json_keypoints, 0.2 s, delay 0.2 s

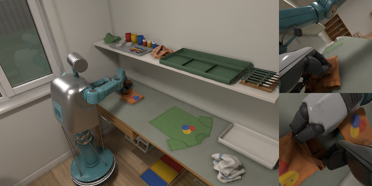R 621 -3 857, 28 -65 -71, 4 75 -66, 0, tips 16 47 121, 22 55 125, 7 54 124. L 500 4 858, -1 -54 -84, -27 81 -52, 0, tips 15 -48 121, 22 -53 125, 7 -54 125. Base. Camera -431 -1405 1875, 55 65 -52, 73 -68 -9
{"right": {"points": [586.5, 74.6, 941.8, 620.1, -10.3, 863.4, 621.0, 4.6, 850.1], "thumb": [15.5, 47.3, 121.0], "index": [21.9, 54.6, 125.0], "middle": [6.6, 54.2, 124.1]}, "left": {"points": [500.5, 69.4, 958.7, 497.1, 12.5, 852.6, 502.4, -3.8, 863.1], "thumb": [14.9, -48.5, 120.9], "index": [22.4, -53.4, 124.9], "middle": [6.7, -53.9, 125.3]}, "base": [0.0, 0.0, 0.000]}

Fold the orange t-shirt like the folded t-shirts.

{"right": {"points": [586.4, 76.9, 940.1, 620.3, -7.8, 861.5, 621.2, 7.2, 848.3], "thumb": [20.0, 76.6, 103.1], "index": [19.4, 30.2, 111.5], "middle": [5.3, 41.8, 117.5]}, "left": {"points": [500.5, 71.2, 956.5, 496.6, 13.7, 850.8, 501.9, -2.5, 861.3], "thumb": [20.0, -77.7, 102.5], "index": [18.6, -28.3, 110.9], "middle": [5.2, -39.7, 117.7]}, "base": [0.0, -0.1, 0.000]}
